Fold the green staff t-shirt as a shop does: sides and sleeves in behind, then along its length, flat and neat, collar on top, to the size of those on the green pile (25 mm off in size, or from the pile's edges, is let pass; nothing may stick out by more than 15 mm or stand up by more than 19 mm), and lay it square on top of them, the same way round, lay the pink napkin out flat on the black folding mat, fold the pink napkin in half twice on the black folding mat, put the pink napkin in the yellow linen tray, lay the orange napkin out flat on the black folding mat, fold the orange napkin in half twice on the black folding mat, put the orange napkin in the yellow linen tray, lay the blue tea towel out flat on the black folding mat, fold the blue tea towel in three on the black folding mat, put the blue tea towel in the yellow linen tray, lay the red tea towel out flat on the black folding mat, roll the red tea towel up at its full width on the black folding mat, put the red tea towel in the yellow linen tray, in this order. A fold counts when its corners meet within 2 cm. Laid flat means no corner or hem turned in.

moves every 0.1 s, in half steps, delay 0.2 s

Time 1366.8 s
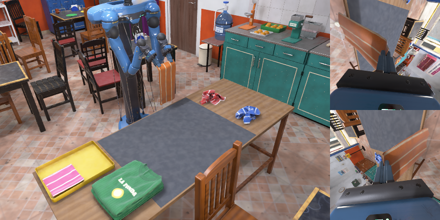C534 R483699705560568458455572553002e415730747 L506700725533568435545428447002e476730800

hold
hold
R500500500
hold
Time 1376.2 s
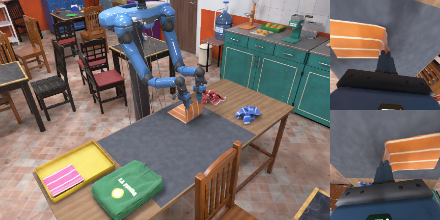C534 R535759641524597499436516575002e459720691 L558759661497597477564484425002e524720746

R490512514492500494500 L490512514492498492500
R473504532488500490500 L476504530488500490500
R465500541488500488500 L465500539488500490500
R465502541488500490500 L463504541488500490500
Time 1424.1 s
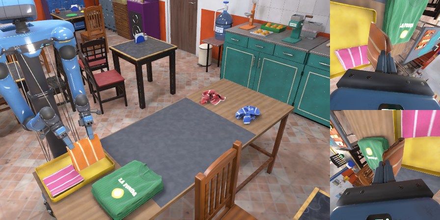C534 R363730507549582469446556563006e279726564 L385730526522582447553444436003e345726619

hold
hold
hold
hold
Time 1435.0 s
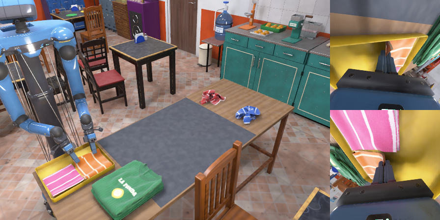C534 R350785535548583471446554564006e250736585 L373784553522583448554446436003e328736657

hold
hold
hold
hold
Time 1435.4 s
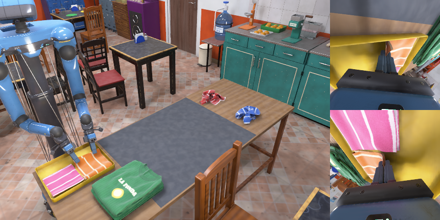C534 R350785535548583471446554565006e250736585 L373784553522583448554446436004e328736657

hold
hold
hold
hold
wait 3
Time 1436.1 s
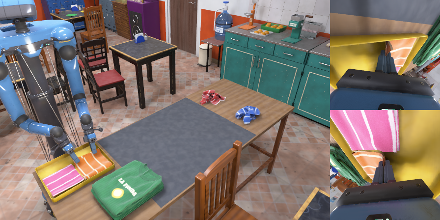C534 R350785535548583471446554564006e250736585 L373784553522583448554446436003e328736657

hold
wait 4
R500502502494500494500 L500502502494500496500
R498504502488500490500 L498504504490500492500
R496504502488500490500 L496504506488500490500
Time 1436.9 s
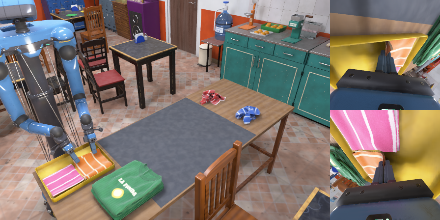C534 R350785535548583471446554564006e250736585 L373784553522583448554446436003e328736657

R496502502488500490515 L496502504488500490514
R498502502492500494503 L498500502492500494506
hold
hold
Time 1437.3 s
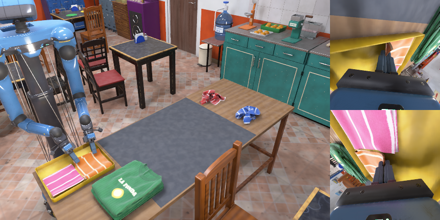C534 R350786535554576464450563559006e245736588 L372785554527576441550437441004e326736662

hold
hold
R500498500500500500510 L500498500500500500509
hold
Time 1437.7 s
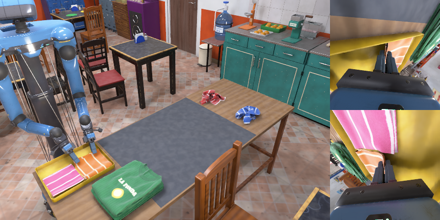C534 R350786535554575463451564559008e244736588 L372785554528575441550436442009e325736663

R502496496500500500518 L502496498500500500517
R504494494 L504494494
R506492494 L506494492
R506494494 L506494494
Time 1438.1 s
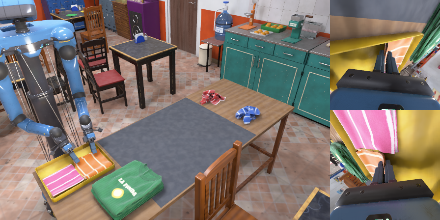C534 R350785535554575463451564559008e245736588 L372785554528576441550436442017e326736663

R504494496 L504496498
R502496498 L502496498
hold
L502498500
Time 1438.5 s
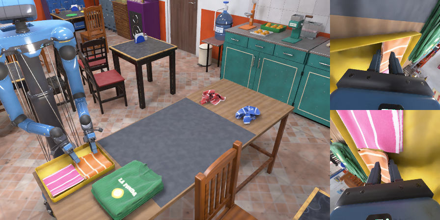C534 R351784533554575463451564559026e246736587 L374784553528575441550436442026e326736661

hold
hold
hold
hold
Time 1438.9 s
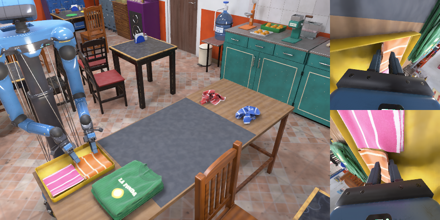C534 R351784533554575463451564559026e246736587 L374783553528575441550436442026e326736661

hold
R500498500
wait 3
R496498504 L496498504
R494498508 L492498510
R490500514 L488498514
R486498516 L486498516
R482496518 L484496518
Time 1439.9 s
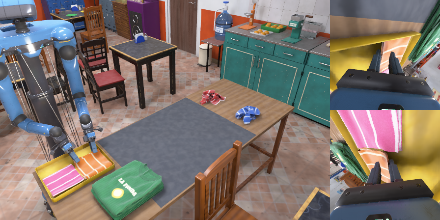C534 R350784534554576463451564559026e245736587 L373783554528576441550436442026e326736662

R482496520 L482496520
R482494522 L482494522
R482492522 L482492522
R486490520 L484490518
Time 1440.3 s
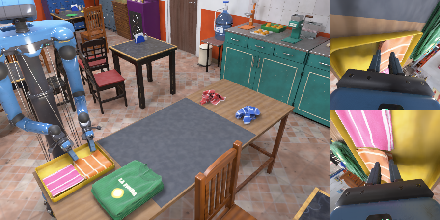C534 R347783539554575463451564559026e241736589 L369782558528575441550436442026e324735667

R488494516 L488492514
R494496508 L494496508
hold
hold
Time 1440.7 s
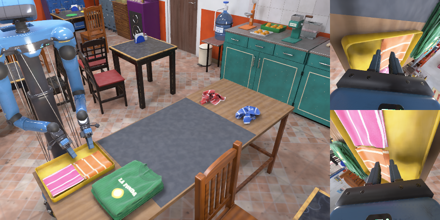C534 R343781543554575463451564559026e236735590 L366781562528575441550436442026e323735672

R500500500
R500500500502500502500
R500498498506502510500
R502494494510504518505
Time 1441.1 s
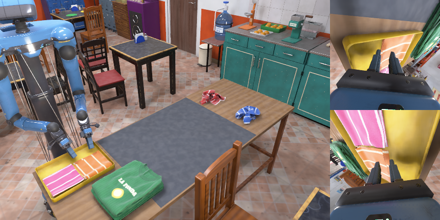C534 R343781543554576463450564559026e236735591 L366781562528576441550436442026e322735672

R506488490512506522500
R510484488512506524510
R514484484512506526500
R516484480514506524500
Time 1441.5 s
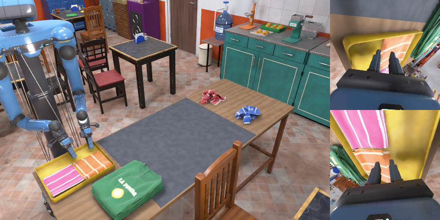C534 R344779541542585467445552565026e243736588 L366781562528575441550436442026e322735672

R514486480514506524500
R514490482514504524514
R514500482516502522500
R516512478518502520500
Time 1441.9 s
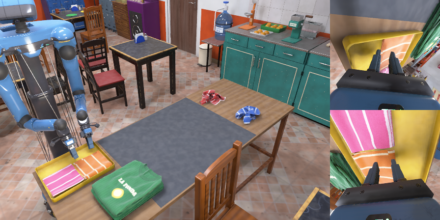C534 R348777537524594475439535572040e258735582 L366781562528575441550436442026e323735672

R518520478520500518500
R516524476520500516500
R510526482520500516500
R506526490520500516500
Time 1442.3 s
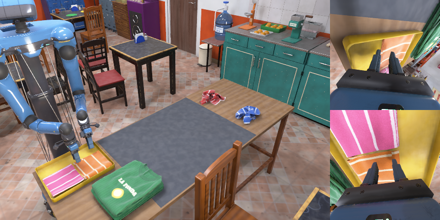C534 R351780532509599489436515576040e273731575 L366781562528575441550436442026e322735672

R502522496512500510500
R500520498
R500520502500500500500
R500518502
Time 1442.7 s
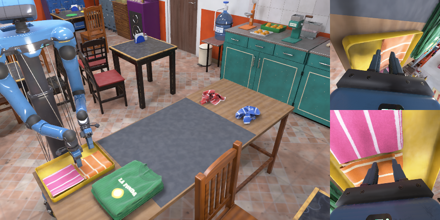C534 R352785530500600500436500576040e282726568 L366781562528576441550436442026e322735672

R500514500
R500508500
R500504500
hold
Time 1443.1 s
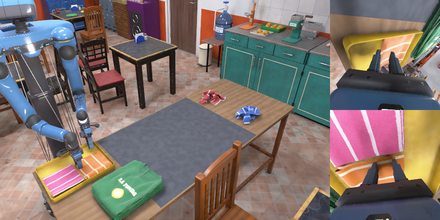C534 R352789530500600500436500576040e282726568 L366781562528575441550436442026e322735672

hold
R500502500500500500491
hold
hold
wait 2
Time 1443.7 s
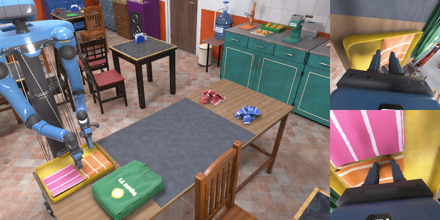C534 R352789530500600500436500576032e282726568 L366781562528575441550436442026e322735672

hold
R500502498500500500495
R502502496
R504502496500500500493
R506502494
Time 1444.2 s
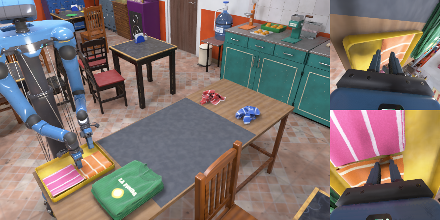C534 R353789530500600500436500576027e282726568 L366781562528575441550436442026e322735672

hold
hold
hold
R502502496500500500494
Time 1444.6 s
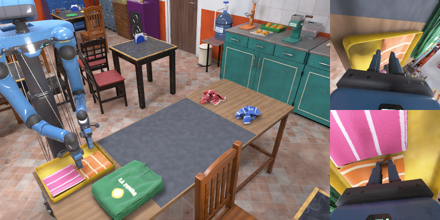C534 R354789529500600500435500576021e283725567 L366781562528575441550436442026e322735672

R504502494500500500490
R504502494
R504502496500500500494
R504502496500500500494
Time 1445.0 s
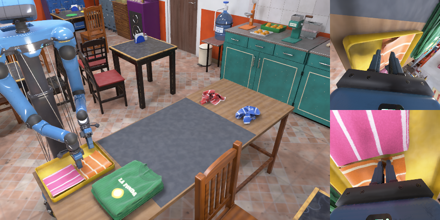C534 R354789528500600500435500576011e284725567 L366781562528575441550436442026e322735672

R504502494
hold
hold
hold
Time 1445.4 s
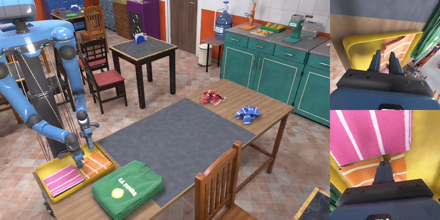C534 R355789527500600500435500576002e285724566 L366781562528575441550436442026e322735672

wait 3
R500500500
R500496500
R500494500
R498492502
R496494504
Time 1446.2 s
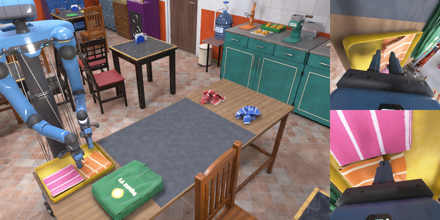C534 R355789527500600500435500576002e285724566 L366781562528576441550436442026e322735672

R496498506
R494500508
R492500510
R492500512
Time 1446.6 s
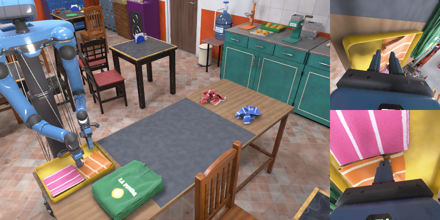C534 R354788528500600500435500576002e284725566 L366781562528575441550436442026e322735672

R492498512
R492498508
R494500504
R498502502
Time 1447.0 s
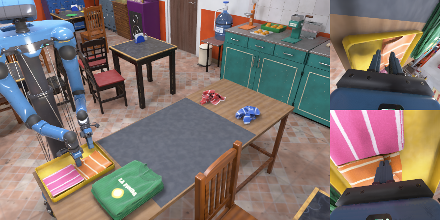C534 R352788531500600500435500576002e282726568 L366781562528576441550436442026e322735672

R500506500
R500506500
R500504500
hold
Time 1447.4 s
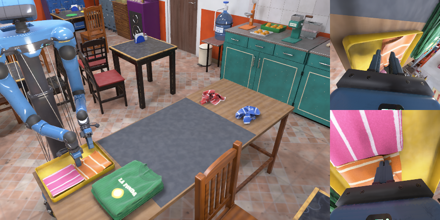C534 R352789531500600500435500576002e281727568 L366781562528576441550436442026e322735672

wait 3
R500500498
R500502498
hold
R500502500500500500507
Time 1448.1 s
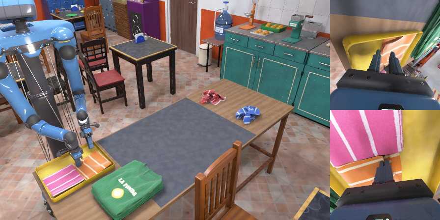C534 R352789531500600500435500576002e281727568 L366781562528576441550436442026e322735672

hold
hold
hold
R500500500500500500506
R498500502
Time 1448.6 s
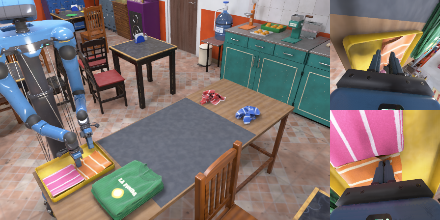C534 R352789531500600500435500576008e281727568 L366781562528575441550436442026e322735672

R496502504500500500507
R496502506
R496502508500500500507
R494502508
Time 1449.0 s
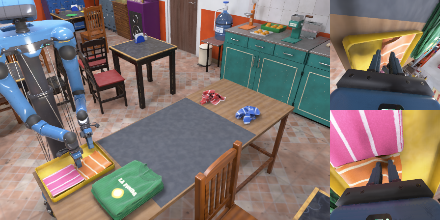C534 R352789531500600500435500576021e281727569 L366781562528576441550436442026e322735672

R494502506500500500507
R492502506
R492502508502500500507
R494502508
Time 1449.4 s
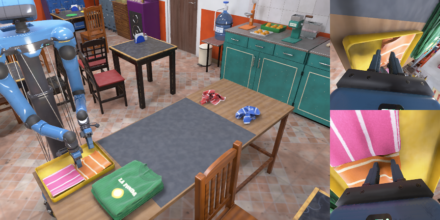C534 R351789532500600500435500576034e280728570 L366781562528575441550436442026e322735672

R494502506500500500507
R494502506
R494502508
R494502508
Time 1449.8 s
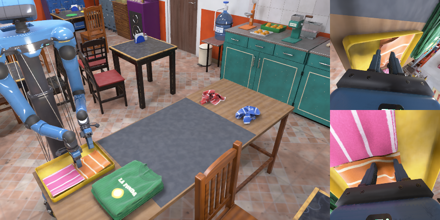C534 R350789534500600500435500576048e278728570 L366781562528576441550436442026e322735672

R494502506
hold
R498498502
R498486502
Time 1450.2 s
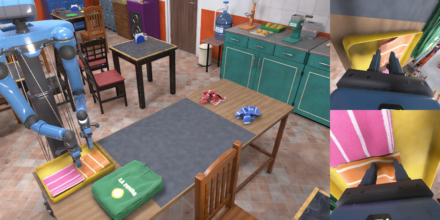C534 R349789535500600500435500576048e277729571 L366781562528575441550436442026e322735672

R498470502
R500462502
R500464500
R500478500
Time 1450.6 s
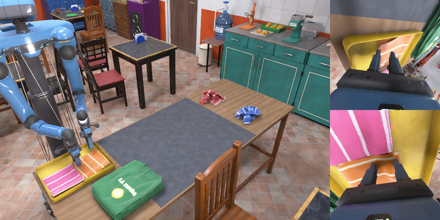C534 R348786535500600500435500576048e277729572 L366781562528576441550436442026e322735672

hold
hold
R500478494496504496500 L508472496504500502504
R500456488492510492500 L518444492508500506500
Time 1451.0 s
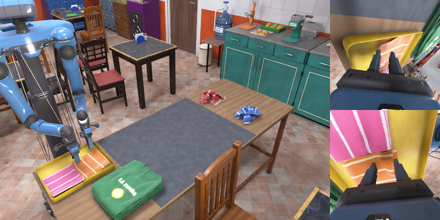C534 R348781535500600500435500576048e277729571 L366781562528575441550436442026e322735672

R498446484490512492500 L524430488510500510500
R496444482490514492500 L524428490510500508500
R494452478494520492500 L518444498508500504500
R490462474498528492500 L512462506504498500500
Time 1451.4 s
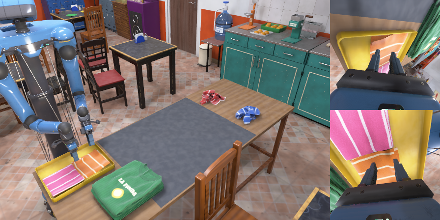C534 R348773533505600495440507580048e275730572 L369771561524579444552441439030e324735666

R484466470498534490500 L510470508502498498500
R479468468498534490500 L510472510502498496500
R473468464500534492500 L510476510
R471470460500534492500 L512478510502498498500
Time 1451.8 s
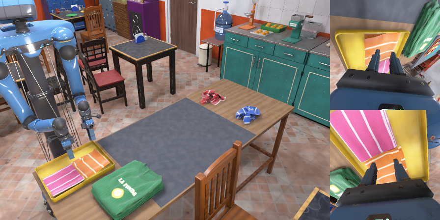C534 R346764527510599490458513590048e274730571 L373761561524582448554444437030e326736662

R467470455498534490500 L512480510502498498500
R465470451498534490500 L512478510500498496500
R463472449500534492500 L512480512502498496500
R461474447500534492500 L512480512502498498500
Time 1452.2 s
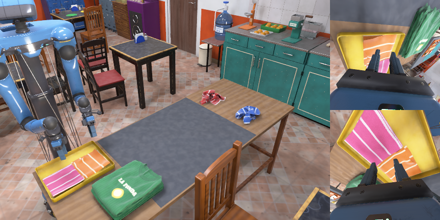C534 R339757519514598486484516597048e271731569 L375756564526582449553444437030e326736661

R459476447498534492500 L512482510500498498500
R459476445498534492500 L510482510500498496500
R457478445498534492500 L510482512502498496500
R455478443498534490500 L510484514502498498500
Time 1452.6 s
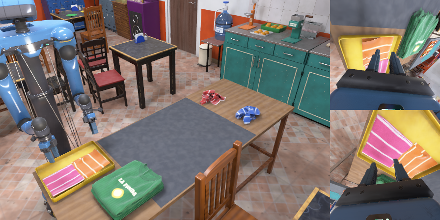C534 R331751507517597482511516598048e268731566 L378752566529582450553443437030e326736660

R455480445498532490500 L510486512502498498500
R457480449498532492500 L510488510502496498500
R459482453500534492500 L510488508
R461482453500534492500 L510488508502498496500
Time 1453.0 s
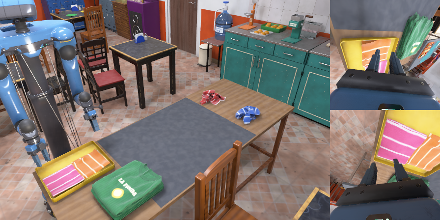C534 R321746495519595476537515592048e266730563 L380748569531582451553442437030e326736660

R465484455498534492500 L508490510
R467486459498534490500 L508492510500498498500
R469490463498534490500 L508494508500498498500
R473490466498534492500 L506494508502498496500
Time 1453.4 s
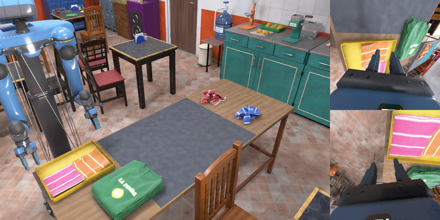C534 R312742484518594471560513579048e264729559 L382746571534581453552442438030e327736659

R478492472498534492500 L506496506502498496500
R480494478498534492500 L504498504502498498500
R486494486498532490500 L504498504502498498500
R492496490500530490500 L502498504500498496500
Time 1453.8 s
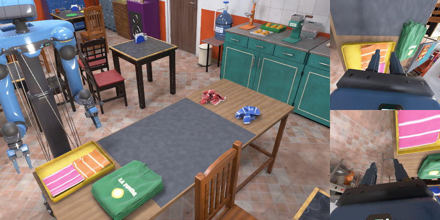C534 R306740477516592466580508560048e263729556 L384745572536581454552441438030e326736659

R494498494500520496500 L500498502500498498500
hold
hold
hold
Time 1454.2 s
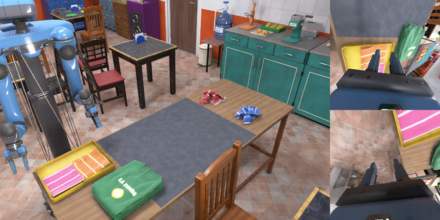C534 R303740475514591462591503542048e263729556 L384744573538581455552441438030e326736660

B500501500
B500504500
B501509500
B502514500
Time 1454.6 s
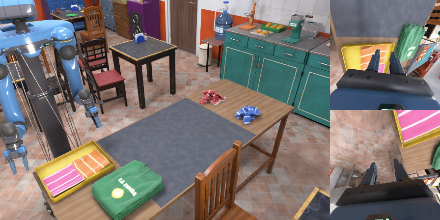C534 R303740475514591462591504542048e263729556 L384744573538581455552441438030e327736660

B502519500
B503524500
B504529500
B504532500
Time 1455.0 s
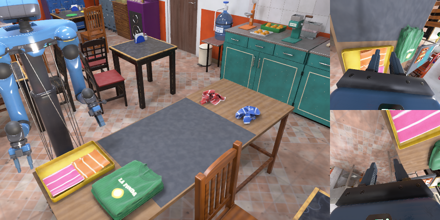C534 R309740478514591462591504542048e268729560 L390744577538581455552441438030e331736663

B504536500
B504540500
B505545500
B506548500
